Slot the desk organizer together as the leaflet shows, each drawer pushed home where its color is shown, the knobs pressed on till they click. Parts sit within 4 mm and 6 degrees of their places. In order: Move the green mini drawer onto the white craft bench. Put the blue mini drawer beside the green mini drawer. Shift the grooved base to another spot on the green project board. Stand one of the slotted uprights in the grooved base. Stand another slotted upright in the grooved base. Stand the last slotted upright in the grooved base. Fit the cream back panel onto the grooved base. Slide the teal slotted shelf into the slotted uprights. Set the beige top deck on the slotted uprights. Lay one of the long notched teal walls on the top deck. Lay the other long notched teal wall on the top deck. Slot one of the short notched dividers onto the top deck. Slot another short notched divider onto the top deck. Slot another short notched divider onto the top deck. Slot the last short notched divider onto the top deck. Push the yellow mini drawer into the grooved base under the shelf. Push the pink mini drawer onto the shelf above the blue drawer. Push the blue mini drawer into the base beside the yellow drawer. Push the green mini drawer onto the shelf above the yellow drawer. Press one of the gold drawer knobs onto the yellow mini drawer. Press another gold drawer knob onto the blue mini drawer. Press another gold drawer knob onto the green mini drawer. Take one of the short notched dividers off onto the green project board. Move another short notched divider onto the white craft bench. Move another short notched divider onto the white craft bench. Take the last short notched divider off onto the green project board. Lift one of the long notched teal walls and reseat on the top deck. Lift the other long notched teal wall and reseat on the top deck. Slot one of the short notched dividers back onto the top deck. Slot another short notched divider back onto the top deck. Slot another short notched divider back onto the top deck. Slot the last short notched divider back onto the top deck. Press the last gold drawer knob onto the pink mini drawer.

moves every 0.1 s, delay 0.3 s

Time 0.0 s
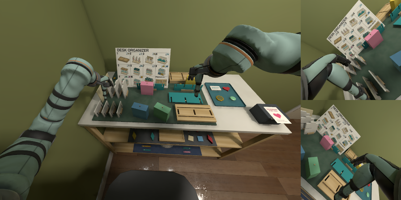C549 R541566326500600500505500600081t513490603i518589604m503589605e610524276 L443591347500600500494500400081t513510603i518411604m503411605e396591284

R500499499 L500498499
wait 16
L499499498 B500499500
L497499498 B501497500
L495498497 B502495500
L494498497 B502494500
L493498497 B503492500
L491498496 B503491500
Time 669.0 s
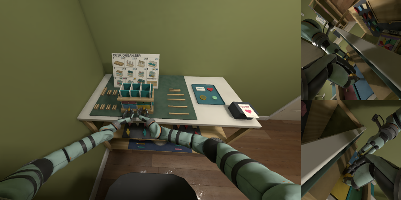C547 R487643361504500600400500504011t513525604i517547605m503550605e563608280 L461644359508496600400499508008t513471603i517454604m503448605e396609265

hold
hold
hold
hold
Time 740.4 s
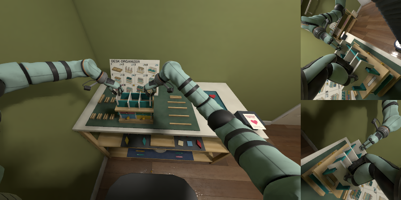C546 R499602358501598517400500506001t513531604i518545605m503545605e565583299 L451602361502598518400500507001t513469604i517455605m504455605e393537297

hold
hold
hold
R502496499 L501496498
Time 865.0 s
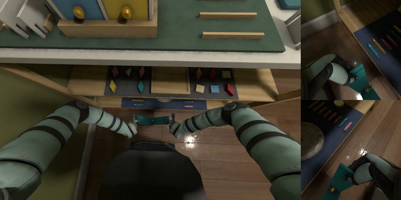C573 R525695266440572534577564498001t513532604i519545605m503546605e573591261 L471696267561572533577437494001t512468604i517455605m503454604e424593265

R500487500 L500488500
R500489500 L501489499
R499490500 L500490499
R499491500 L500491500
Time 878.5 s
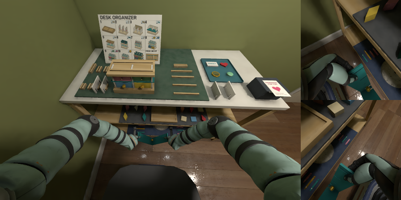C555 R527707302440572535576564498001t513532604i518545605m503546605e566595282 L474707305562572533577437492001t512468604i517455605m504454605e432597287

R500493500e497494498 L500493499e502494498
R500492500e498494498 L500493499e503494497
R500493499e498494497 L500492499e502494497
R500493499e497494497 L500492499e502494497
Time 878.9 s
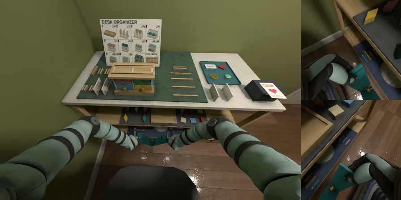C554 R528708304440572535577564498001t513532604i518545605m503546605e565596283 L474708307562572533577437492001t512468604i517455605m504454605e433598288

R500493499e497494498 L500493499e503494498
R500493499e498494498 L500493500e503494498
R501493499e498494498 L500493500e502494498
R501492499e498494498 L500492500e502494497
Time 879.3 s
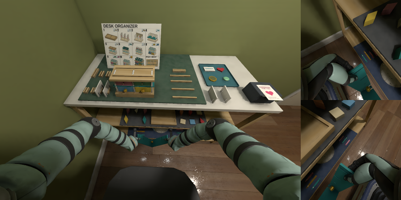C553 R528708306440572535576564498001t513532604i518545605m503546605e564596283 L474709308562572533577437492001t512468604i517455605m504454605e434598288

R500492499e497494498 L500492499e502494497
R499493499m501494497e497494498 L500493499e502494498
R500493499e497495498 L499493499e502495498
R500492500e498494498 L500493499m500506496e502494498
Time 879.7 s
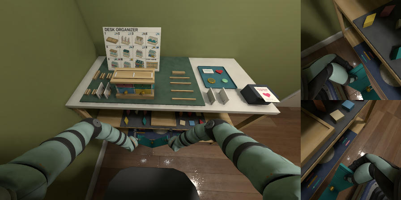C552 R528709308440572535577564498001t513532604i518545605m503546605e564596284 L474709310562572533577437492001t512468604i517455605m504454605e434599289

R500492500e498494498 L500493499e502494497
R500493499e497494498 L500493499e502494497
R500493499e497494498 L500492499e502494498
R500493499e498494498 L500492499e502494498
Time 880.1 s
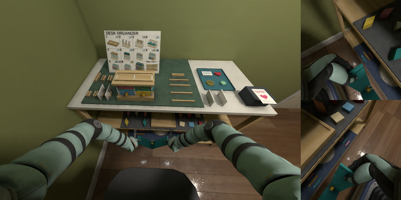C552 R528709309440572535577564498001t513532604i518545605m503546605e563596285 L474710312562572533577437492001t512468604i517455605m504454605e435598290

R501493499e498494498 L500493499e502494498
R501493499e498494498 L500493500e502494497
R500492499e498494498 L500493500e502494497
R500492499e498494498 L499492499e502494498
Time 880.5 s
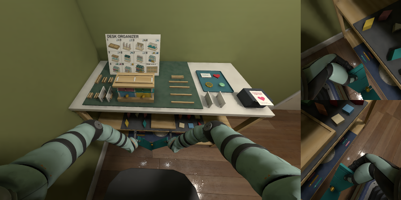C551 R528710311440572535576564498001t513532604i518545605m503546605e562597285 L474710313562572533577437492001t512468604i517455605m504454604e436599290

R500493499e497495498 L499492499e502494498
R500493499e497495498 L500493499e502495498
R500493499e498495498 L500493499e502495498
R500493499e498495498 L500493499e502495498
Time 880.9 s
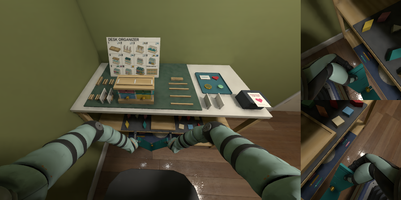C550 R528710312440572535577564498001t513532604i518545605m503546605e562597286 L474711315562571533577437492001t512468604i517455605m504454604e436600291

R500493500e498494498 L500493499e502495498
R500493500e497494498 L500493499e502495498
R500492499e498494498 L500493499e502495498
R500492499e498494498 L500493499e502495498
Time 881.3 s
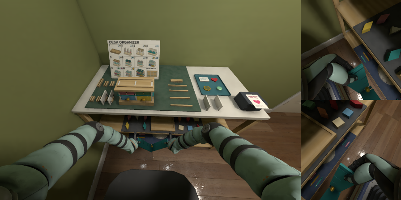C549 R528711313440572535576564498001t513532604i518545605m503546605e561598286 L474711316562572533577437492001t512468604i517455605m504454604e437600291

R500493499e497495498 L500493499e502495498
R500493499e497495498 L500493500e502494498
R500493499e498495498 L500492500e502494498
R500493499e498495498 L500492499t503484494m500505498e501494498
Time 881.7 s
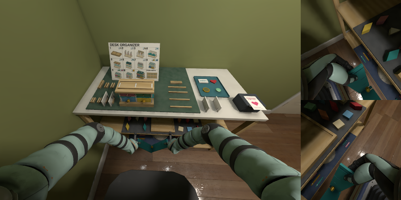C549 R528711315440572535577564498001t513532604i518545605m503546605e560598287 L474712317562571533577437492001t512468604i517455605m504454604e437600292

R500493499e498495498 L500493499e501495498
R500493499e498495498 L500493499e502495498
R500493499e498495498 L500493499e502495498
R500493499e498494498 L500493499e502495498
